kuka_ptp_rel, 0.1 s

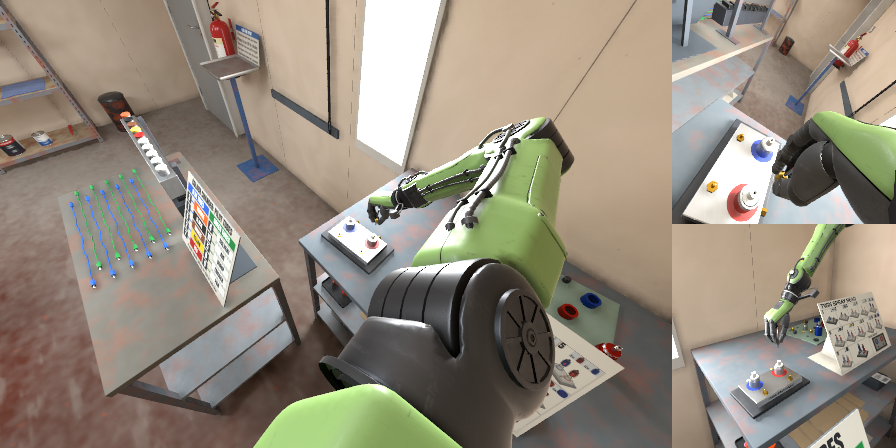R joints -53 87 80 2 98, 340 -596 1007, 0 0 -100, 97 -23 0, 3, tips 14 38 124, 24 57 125, 6 55 125, -10 42 59. Torso joints 916. Base. Head -52 50. Camera 97 -61 1667, 39 -51 -77, -79 -61 0

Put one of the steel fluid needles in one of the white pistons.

PTP_REL {A1 -0.06, A2 0.15, A3 -0.05, A4 0.07, A5 0.16}
GRIP(0.0)
SET_torso({t1 -6.1})
